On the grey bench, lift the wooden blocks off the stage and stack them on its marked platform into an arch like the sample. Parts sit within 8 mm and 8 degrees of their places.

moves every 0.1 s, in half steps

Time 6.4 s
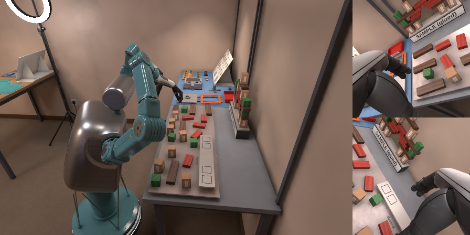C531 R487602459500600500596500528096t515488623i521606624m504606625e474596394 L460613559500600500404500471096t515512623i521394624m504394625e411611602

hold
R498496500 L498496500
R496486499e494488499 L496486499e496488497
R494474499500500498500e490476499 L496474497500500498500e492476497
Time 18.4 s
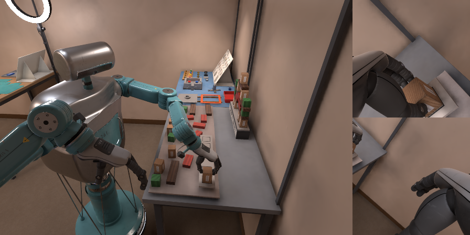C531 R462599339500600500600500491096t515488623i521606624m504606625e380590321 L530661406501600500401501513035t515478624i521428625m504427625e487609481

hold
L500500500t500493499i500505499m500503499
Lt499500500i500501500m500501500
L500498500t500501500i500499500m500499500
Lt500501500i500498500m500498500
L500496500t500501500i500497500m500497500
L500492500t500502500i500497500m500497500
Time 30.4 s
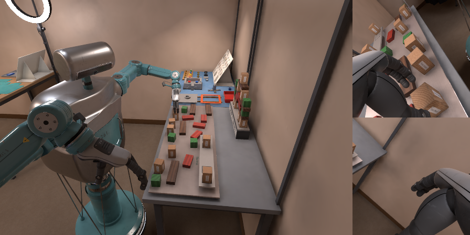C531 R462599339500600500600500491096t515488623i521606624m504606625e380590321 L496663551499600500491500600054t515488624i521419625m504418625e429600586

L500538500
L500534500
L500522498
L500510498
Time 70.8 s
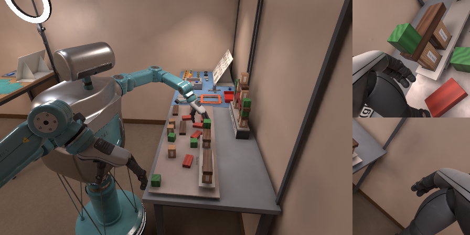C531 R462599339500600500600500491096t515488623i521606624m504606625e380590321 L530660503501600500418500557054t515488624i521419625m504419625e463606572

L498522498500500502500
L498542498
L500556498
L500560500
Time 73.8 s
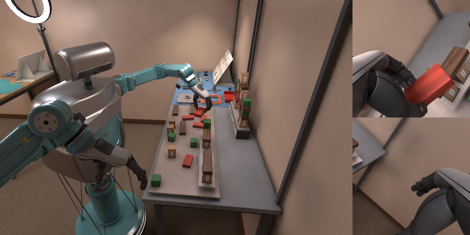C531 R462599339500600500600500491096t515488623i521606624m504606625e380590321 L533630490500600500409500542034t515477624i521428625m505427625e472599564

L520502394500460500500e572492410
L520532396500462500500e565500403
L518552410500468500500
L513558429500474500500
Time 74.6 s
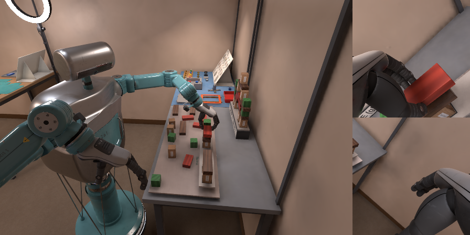C531 R462599339500600500600500491096t515488623i521606624m504606625e380590321 L537644465500600500401500512034t515477624i521428625m505427625e489602537

L500500500498500500500
hold
hold
L500504500498500500500
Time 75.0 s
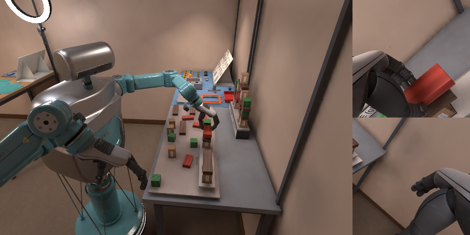C531 R462599339500600500600500491096t515488623i521606624m504606625e380590321 L537644465500600500401500512034t515477624i521428625m505427625e489603538

L498512500496498499500
L498520500
L500526500
L500522500
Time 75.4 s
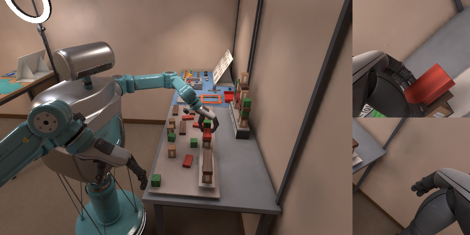C531 R462599339500600500600500491096t515488623i521606624m504606625e380590321 L537648465501600498401501511034t515477624i521428625m505427625e488605538

L500514500
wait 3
Lt501488498i500508499m500504499
Lt499500500i500501500m500501500
L500498500t500501500i500499500m500499500
Lt500501500i500498500m500498500
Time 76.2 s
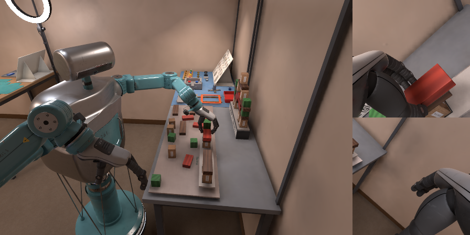C531 R462599339500600500600500491096t515488623i521606624m504606625e380590321 L537649465501600498401501511038t515480624i522427625m505426625e488605538

L500496500t500501500i500498500m500497500
L500492500t500502500i500497500m500497500
L500480502t500509500i500493500m500493500
L500468510t500508500m500495500
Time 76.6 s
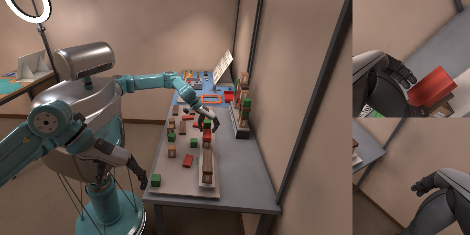C531 R462599339500600500600500491096t515488623i521606624m504606625e380590321 L537646465501600498401501511048t515484624i522421626m505421625e488605539

L503456535
L505450563e478472549
L508464594t501500500e465478570
L509482615e454492580
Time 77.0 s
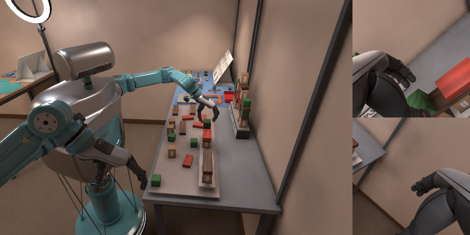C531 R462599339500600500600500491096t515488623i521606624m504606625e380590321 L538638481501600498401501511054t515488624i522419626m505419625e484600548

L511502625502500502500e442502586
L511514625
L512524623
L510532623
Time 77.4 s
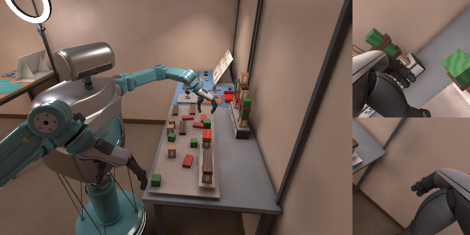C531 R462599339500600500600500491096t515488623i521606624m504606625e380590321 L541641507500600499401500511053t515487624i522419626m505419625e471601565

L510538623
L510542621
L511546617502500500500
L510548611
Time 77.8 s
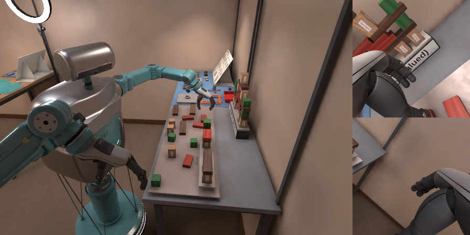C531 R462599339500600500600500491096t515488623i521606624m504606625e380590321 L543649529500600499401500511053t515487624i522419626m505419625e459603575

L508548594
L507544576
L505534549
L502524525
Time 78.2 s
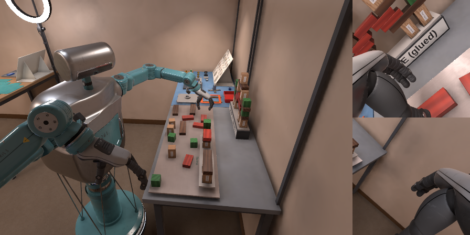C531 R462599339500600500600500491096t515488623i521606624m504606625e380590321 L544659546500600499401500511053t515487624i522419626m505419625e454604578

L500514510
hold
hold
hold
L500510498502498500500
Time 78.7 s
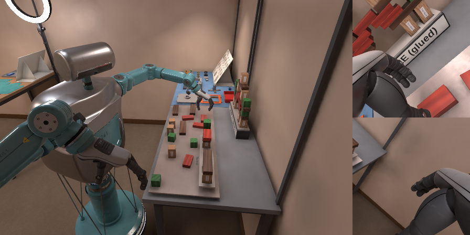C531 R462599339500600500600500491096t515488623i521606624m504606625e380590321 L544660547500600499401500511053t515487624i522419626m505419625e453604578

L500522498
L500542498
L500558500500500498500
L500562500
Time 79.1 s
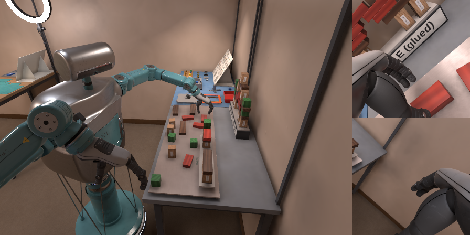C531 R462599339500600500600500491096t515488623i521606624m504606625e380590321 L544668547500600500401500510053t515487624i522419626m505419625e454606577

L500554500
L498540500e509502495
L500526500
hold
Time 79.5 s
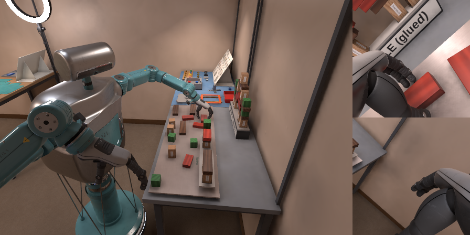C531 R462599339500600500600500491096t515488623i521606624m504606625e380590321 L544677547501600500401501510053t515487624i522419626m505419625e456607576

hold
hold
Lt500497500i499503500m500503500
Lt500491500i499508500m500508500
Lt500488500i500512500m500512500
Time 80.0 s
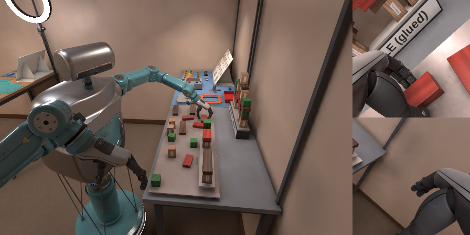C531 R462599339500600500600500491096t515488623i521606624m504606625e380590321 L544677547501600500401500510043t515483624i521424626m505424625e456607576

Lt500499500i500501500m499500500
Lt500494499i500504499m500501499
Lt501489498i500506499m500503499
L500498500t501483497i500511498m500507499
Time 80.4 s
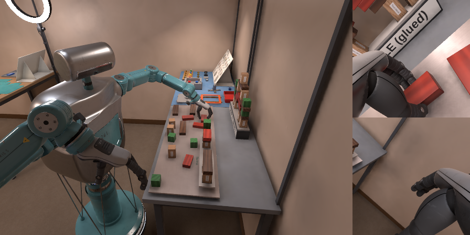C531 R462599339500600500600500491096t515488623i521606624m504606625e380590321 L544677547501600500401500510036t515478624i521427625m504427625e456607576

L500484500
L498462498500500502500t501485497i499511498m500506499
L498428490
L497400477
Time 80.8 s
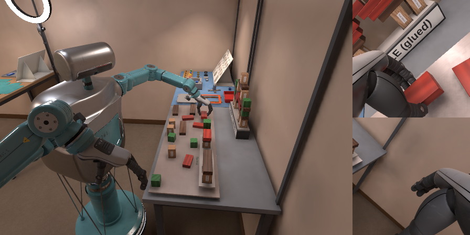C531 R462599339500600500600500491096t515488623i521606624m504606625e380590321 L544666545500600500401500510035t515478624i521428625m504428625e455605577

L497390453
L495394428500502500500
L492408406
L490424393
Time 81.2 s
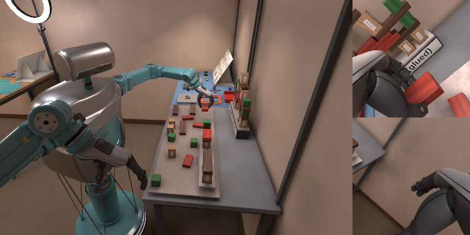C531 R462599339500600500600500491096t515488623i521606624m504606625e380590321 L543647532500600500401500511035t515478624i521428625m504428625e458602576

L490440381
L491452375e564486449
L489464371e568484439
L489472369e569488430
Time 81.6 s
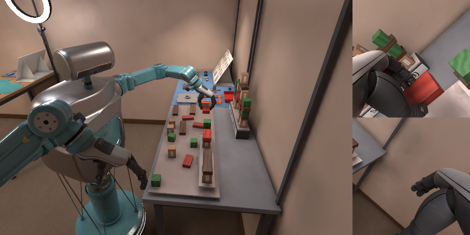C531 R462599339500600500600500491096t515488623i521606624m504606625e380590321 L540636506500600500401500511035t515478624i521428625m504428625e471600565

L488484367500502500500e569492421
L488490365e563492415
L488498367e559494406
L489502371e551496403
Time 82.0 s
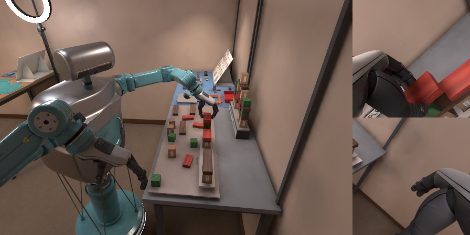C531 R462599339500600500600500491096t515488623i521606624m504606625e380590321 L538634478500600500401500512035t515478624i521428625m504428625e484598547

L491512385e540502409
L492518404498502500500e527504425
L493520438
L495518467
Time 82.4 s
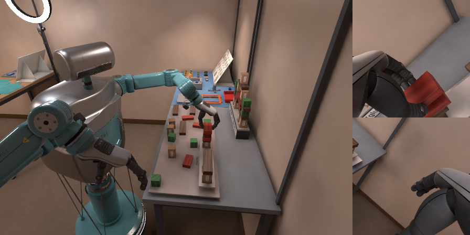C531 R462599339500600500600500491096t515488623i521606624m504606625e380590321 L536638457500600500401500512035t515478624i521428625m504428625e491599531

L498512486500500500500
hold
L500500500
hold
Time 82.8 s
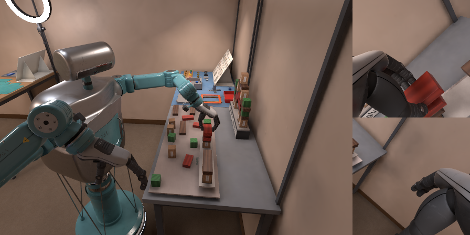C531 R462599339500600500600500491096t515488623i521606624m504606625e380590321 L536639456500600500401500512035t515478624i521428625m504428625e491599529

hold
hold
L500506500500500498500
L500512500502500498500
L500520500502500498500
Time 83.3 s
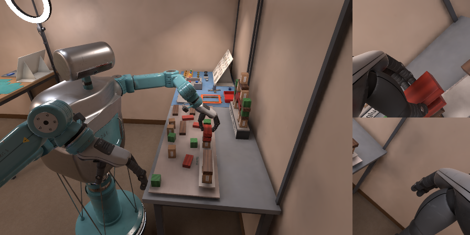C531 R462599339500600500600500491096t515488623i521606624m504606625e380590321 L536640456501600500401501512035t515478624i521428625m504428625e491600529

L500524500
L500520500t500485496m500506498
L500512500
L500506500
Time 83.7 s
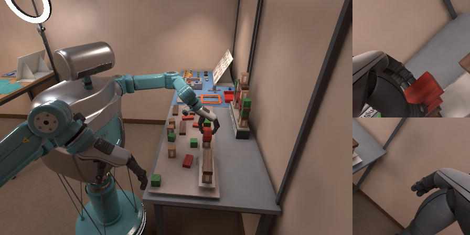C531 R462599339500600500600500491096t515488623i521606624m504606625e380590321 L536644456501600501401501512035t515478624i521428625m504428625e491602529

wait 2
Lt500492499i500505499m500503499
L500498500t500500501i500500501m500501500
Lt500501500i500499500m500499500
L500498500t500501500i500498500m500498500
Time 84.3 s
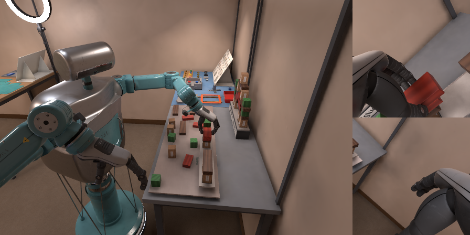C531 R462599339500600500600500491096t515488623i521606624m504606625e380590321 L536644456501600501401501512038t515480625i521427626m504427625e491602529

L500496500t500501499i500498499m500497500
L500492500t500502500i500497500m500497500
L498478498t500507500i500492500m500493500
L489464492i500493500
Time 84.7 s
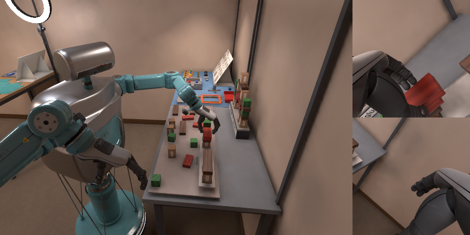C531 R462599339500600500600500491096t515488623i521606624m504606625e380590321 L536642456501600501401501512045t515483624i521423626m504423625e491601529

L465458475
L438462454
L413484434500498500500e510486447
L398510424500496502500e509494429
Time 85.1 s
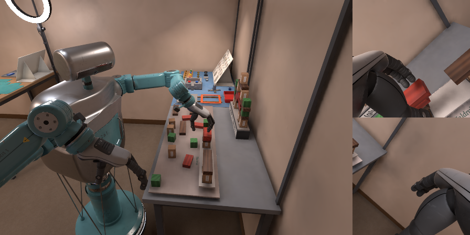C531 R462599339500600500600500491096t515488623i521606624m504606625e380590321 L524635447501600501401501512054t515487624i521419625m504419625e493598522

L393532419500496502500e507506416
L393540421e502516409
L392550423500498502500e496504404
L396552424500496502500e487480397
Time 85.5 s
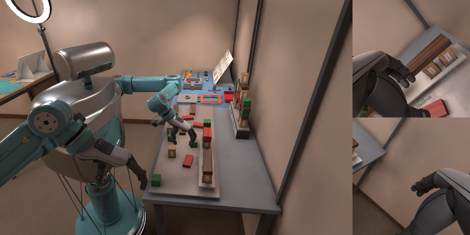C531 R462599339500600500600500491096t515488623i521606624m504606625e380590321 L501643430501600500400501510054t515487624i521419625m504419625e493599504

L398556424e480490394
L402556427500498500500
L411554436498498502500
L425548446498498502500
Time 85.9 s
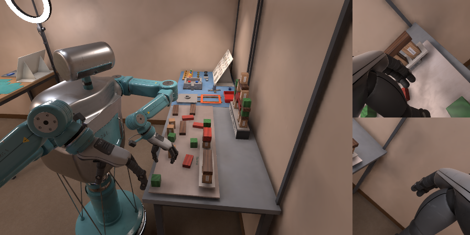C531 R462599339500600500600500491096t515488623i521606624m504606625e380590321 L481655415500600500400500507054t515488624i521419625m504419625e488601482

L447534462
L467520475
L485510490
hold
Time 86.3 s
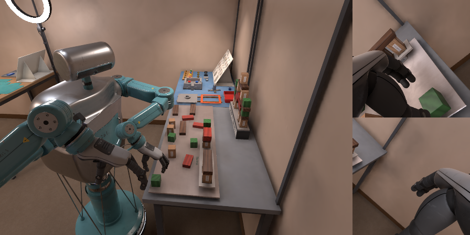C531 R462599339500600500600500491096t515488623i521606624m504606625e380590321 L473660409500600500400500507054t515488624i521419625m504419625e484605474

hold
hold
L500506500
L500516500
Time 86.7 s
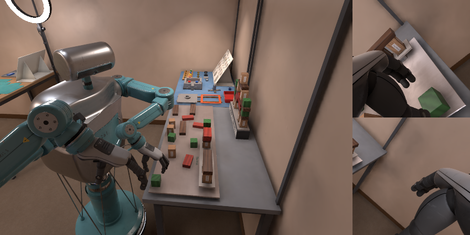C531 R462599339500600500600500491096t515488623i521606624m504606625e380590321 L473661409500600500400500507054t515488624i521419625m504419625e484605474

L502532500
L500544498e496542501
L500548500e493556503
L500542500e493556507
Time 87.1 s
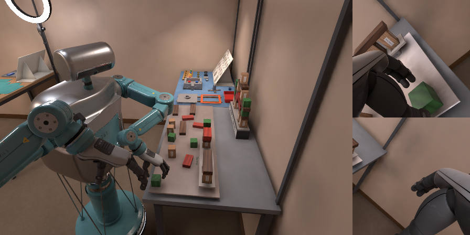C531 R462599339500600500600500491096t515488623i521606624m504606625e380590321 L473670409500600500400500507054t515488624i521419625m504419625e483613474

L502530500e493542505
L500518500e495528503
L500510500
hold
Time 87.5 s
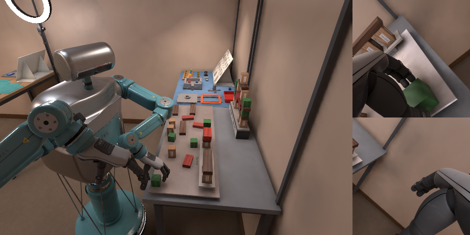C531 R462599339500600500600500491096t515488623i521606624m504606625e380590321 L473673409500600500400500507054t515488624i521419625m504419625e482620475

hold
hold
Lt500493500i500506500m500506500
Lt500487500i500511500m500511500
Li500512500m500512500
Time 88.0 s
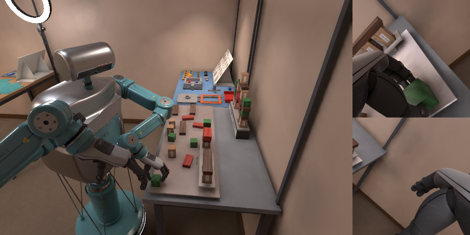C531 R462599339500600500600500491096t515488623i521606624m504606625e380590321 L473673409500600500400500507038t515480625i521426626m504426625e482620475

Lt501497500i500502500m500501500
Lt501493498i500503499m500501499
Lt501486497i500506498m500502498
L502492500t501485496i500509498m501505498
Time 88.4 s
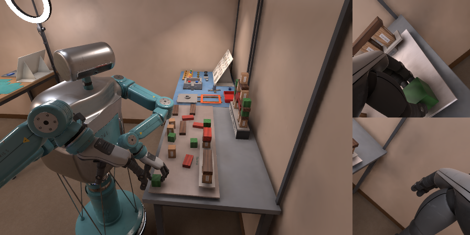C531 R462599339500600500600500491096t515488623i521606624m504606625e380590321 L473673409500600500400500507036t515477624i521427625m504427625e482620475

L506478499t501485497i500510498m501506499
L525456498
L551436496500502500500i500510498m500506499
L580426496
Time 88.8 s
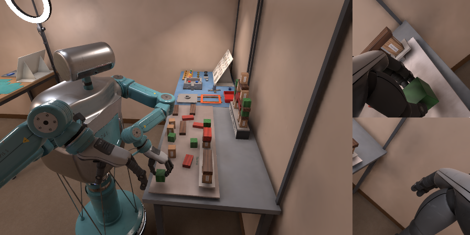C531 R462599339500600500600500491096t515488623i521606624m504606625e380590321 L481663408500600500400500508035t515477624i521427625m504427625e484615477

L598424495500502500500
L606428492500504500500e518446527
L611432490e513448520
L615438491e506458513
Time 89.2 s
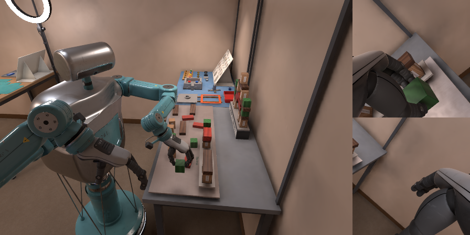C531 R462599339500600500600500491096t515488623i521606624m504606625e380590321 L500650407500600500400500510035t515477624i521427625m504427625e488604482

L617444491500502500500e501466504
L610452492498504498500e499472496
L596466494498504498500e496480489
L574482495
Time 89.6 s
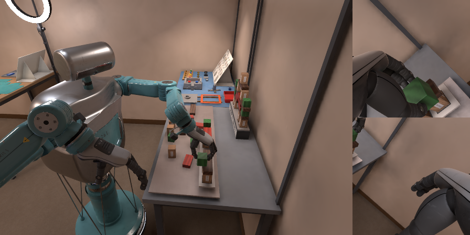C531 R462599339500600500600500491096t515488623i521606624m504606625e380590321 L525639406499600500401499512035t515477624i521427625m504427625e487598481

L545500497
L523508497
hold
L502502500
